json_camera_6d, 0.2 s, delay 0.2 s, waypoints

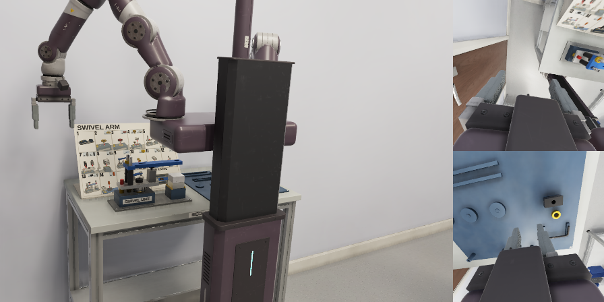R 102 81 1777, -8 97 22, 85 -5 52, 36. L -548 -85 1243, -7 97 22, 85 -6 52, 94. Base. Camera 551, 7 -97 -23
{"right": {"position": [0.102, 0.081, 1.777], "rotation": [-0.517, -0.228, 0.825, 0.852, -0.050, 0.520], "gripper": 0.036}, "left": {"position": [-0.548, -0.085, 1.243], "rotation": [-0.514, -0.228, 0.827, 0.855, -0.055, 0.516], "gripper": 0.094}, "base": [0.000, 0.000, 0.000]}

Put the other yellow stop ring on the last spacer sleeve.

{"right": {"position": [0.161, 0.109, 1.823], "rotation": [-0.519, -0.230, 0.824, 0.852, -0.063, 0.519], "gripper": 0.036}, "left": {"position": [-0.548, -0.085, 1.243], "rotation": [-0.514, -0.229, 0.827, 0.855, -0.060, 0.515], "gripper": 0.094}, "base": [0.000, 0.000, 0.000]}
